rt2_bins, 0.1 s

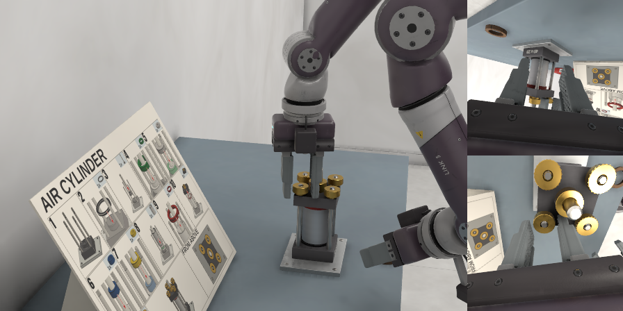R 500 31 139, 0 -1 -100, -92 -40 1, 34. L 350 91 80, 66 -48 -58, 59 81 0, 42. Base. Camera 173 1162 633, 34 -87 -35, -93 -37 1

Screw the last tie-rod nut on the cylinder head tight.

0 129 128 128 128 128 107 254 128 128 128 128 128 128 141 128 128 128
